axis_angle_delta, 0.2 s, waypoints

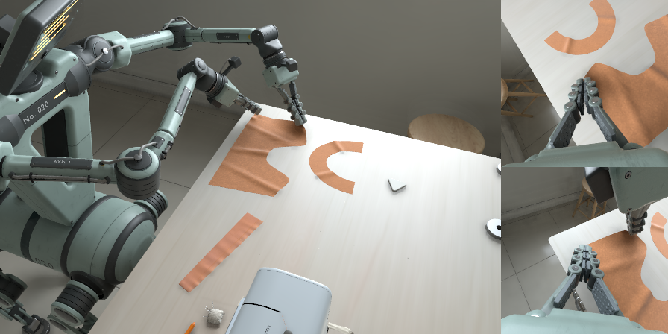R 458 407 39, 48 55 -68, 75 -66 0, 0. L 592 406 41, 55 -28 -79, -45 -89 0, 1. Camera 833 -577 768, -27 69 -67, 93 37 1

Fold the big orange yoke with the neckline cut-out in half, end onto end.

right position: -0.5 -0.8 -0.1; rotation: -0.59 0.48 -0.65 2.8; gripper: 2.9
left position: 0.0 0.0 0.0; rotation: -0.40 0.80 0.44 0.1; gripper: 0.0
